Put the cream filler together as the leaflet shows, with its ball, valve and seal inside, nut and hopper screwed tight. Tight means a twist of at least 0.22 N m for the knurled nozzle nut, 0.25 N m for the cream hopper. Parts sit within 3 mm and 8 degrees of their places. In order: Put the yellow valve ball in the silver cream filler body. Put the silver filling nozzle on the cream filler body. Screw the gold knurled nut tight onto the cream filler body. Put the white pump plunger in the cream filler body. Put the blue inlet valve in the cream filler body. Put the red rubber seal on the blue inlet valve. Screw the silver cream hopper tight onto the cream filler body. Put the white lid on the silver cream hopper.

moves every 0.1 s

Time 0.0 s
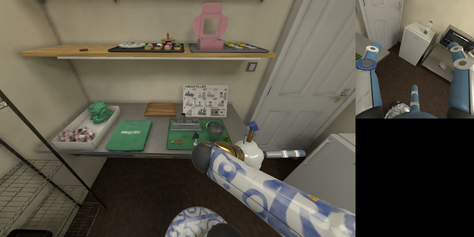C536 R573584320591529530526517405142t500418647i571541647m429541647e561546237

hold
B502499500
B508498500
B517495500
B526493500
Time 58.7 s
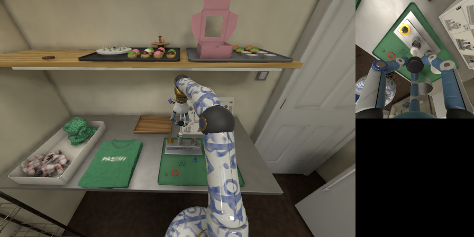C536 R503616403498600501596501529030t500477646i521512646m480511646e527556325

R497500507
hold
hold
R500500500
hold
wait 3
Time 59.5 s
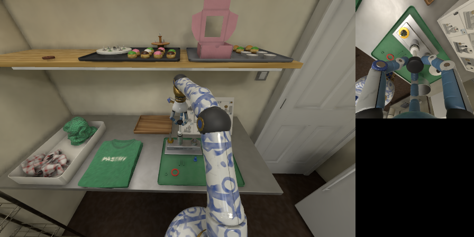C536 R502616405499600502595500530030t500477646i521512646m480511646e526557327

R500500500501500500500
R499502500
R500505500501500500500
R500510500
R501514500
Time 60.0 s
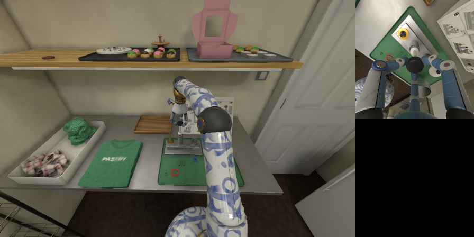C536 R502619405499600503595500530030t500477646i521512646m480511646e526557326

R500520500
R500526500501500500500
R500530499i475485484m525488486
R501531499
R501524500
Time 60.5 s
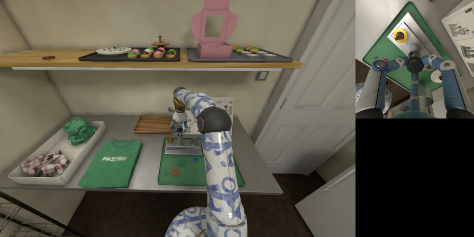C536 R502634405499600504595500530030t500477646i521512646m481511646e526557327

R500515500500500500500t500514494i480488489m519490490
R500506500t500505498i493496497m507496497
R500501500t500499500i500501500m499500500
Rt500499500i501501500
Rt500498500i501501500m499501500
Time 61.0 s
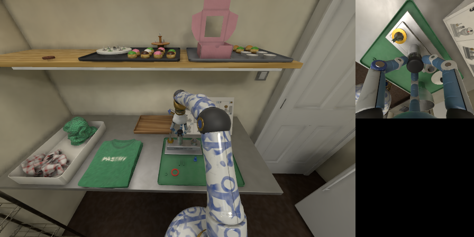C536 R502636405499600504595500531035t500475646i523513647m479512646e526558327

Rt500498500i501501500m499501500
Rt500494500i505503500m494503500
Rt500492500i506504500m492505500
hold
hold
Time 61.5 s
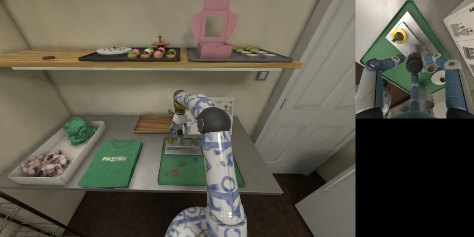C536 R502636405499600504595500531051t500467646i529517647m471517646e526558327

Rt500499501
R500498500
R500492500
R501485499500499500500
R504481495500494500500
R507480491500489500500t500504500i497498500m502499500
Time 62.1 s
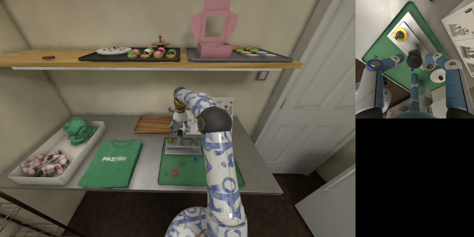C536 R503631404499600504594500534052t500466647i530517647m470517646e527556326

R512486486499482499500t500509500i492496500m507496500
R518494481499476499500t500506500i490495500m510494500
R522500477499470500500t500506500i495497500m505497501
R525501474499467500500t500504500i496497500m504497500e521484478
R526502474499466500500t500504498i496497498m503498498
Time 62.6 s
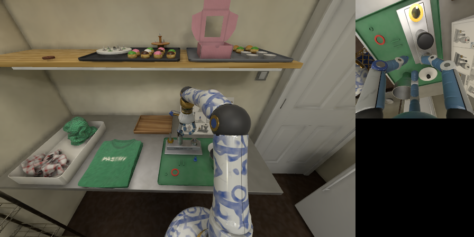C536 R512628394498600503570499572034t500476647i521512647m478513647e534549316

R526504475499466500500t500509496i488493495m511493495
R524512475498466500500t500501500i499500500m501499500
R522521476498468500500i503502502
R520532479499473500500
R516540483499479500500
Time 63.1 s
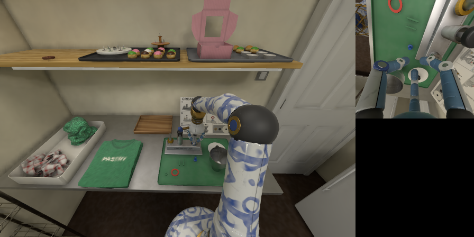C536 R524637382497600500520500598027t500478646i519511647m481510646e541544308

R510544488499486500500
R505544494500492500500
R503540498
R502535500
R501525501
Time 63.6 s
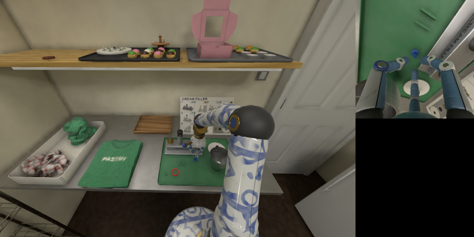C536 R527658379497600499506501600029t500478646i519511647m481511646e544549315

R500515500
R500506500
R500502500
hold
hold
hold
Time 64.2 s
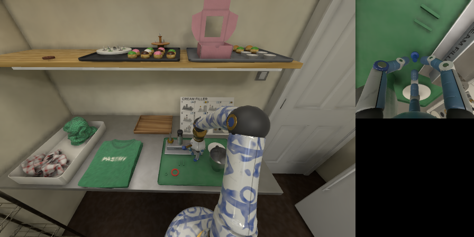C536 R527663379497600500506501600029t500478646i519511647m481511646e544550317

R500505500
R499511501
R499514501
R499513501t500502500i497498499m502499500
R499508499t500505500i495497499m504498500
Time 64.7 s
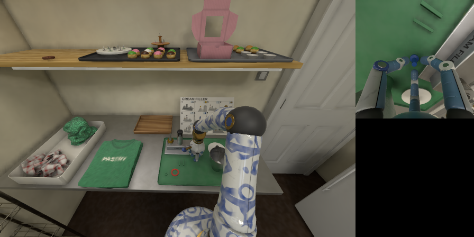C536 R527668379497600499506501600028t500478646i519511647m481511646e544552320

R500503500i495497500
Rt500505500i496498500m504498500
Rt500505500i496498500m504498500
R500500500t500505500i496497500m504498500
Rt500505500i496497500m504498500
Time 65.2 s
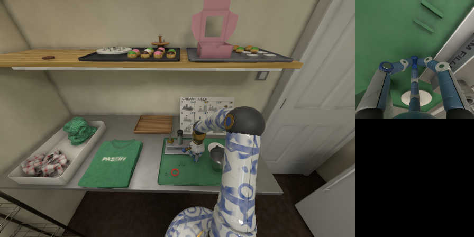C536 R527668379497600500506501600013t500486646i512507647m487508646e544553320

Rt500505500i496497500m504498500
Rt500501500i497499500m504498500
R500499500500499500500t500503498i495498497m504498498
R500493502500497500500t500507496i490495494m509495495
R500484505500493500500t500511494i486492491m513492491
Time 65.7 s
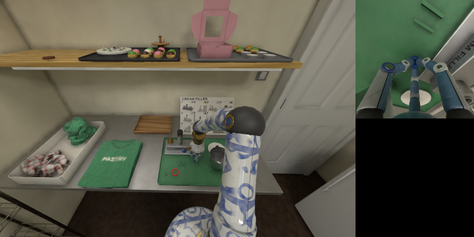C536 R527667380497600499504501600008t500489646i510506647m489506647e544552320

R501469510500486500500e507495491
R501457515500478500500m513493492
R501453521500472500500
R499458525500467500500
R499471526499464500500
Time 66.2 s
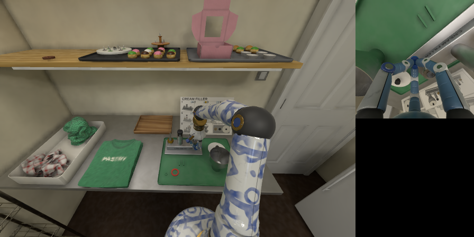C536 R526647388498600499464500593007t500489646i510505646m489506646e547550317

R500484526499463500500
R501494526500464500500
R501500526501465500500
R501503523501469500500
R500505518500474499500
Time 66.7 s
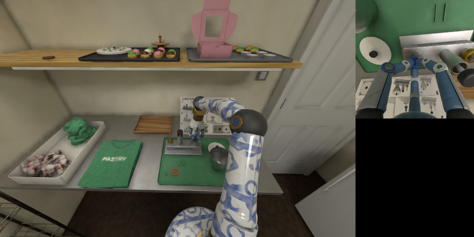C536 R526644401499600497416500554007t500490646i510505646m489506646e550559326

R499505513500482499500
R499504508501489500500
R500502504501495500500
hold
hold
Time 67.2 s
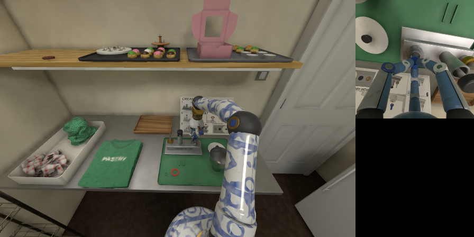C536 R526645405500600497407501537007t500490646i510505646m489506646e551563330

hold
hold
R499500499
hold
R499501498
R500504498
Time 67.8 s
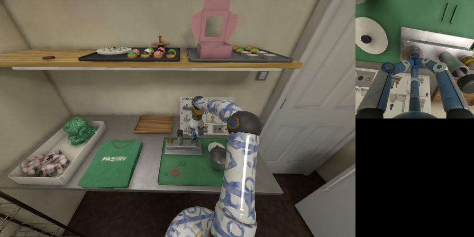C536 R526646404500600498407501537007t500490646i510505646m489506646e551562330

R500508499
R500511500
R500512500
R500511500e505505503
R500508500
